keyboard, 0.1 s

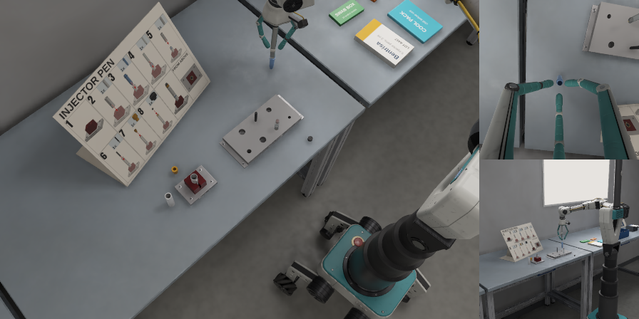R 104 1110 850, 0 100 0, -93 0 -36, 28, tips 0 -20 199, 17 10 199, -18 11 200. Base. Camera 1208, 0 92 40, 100 0 0

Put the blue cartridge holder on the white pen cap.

> f6
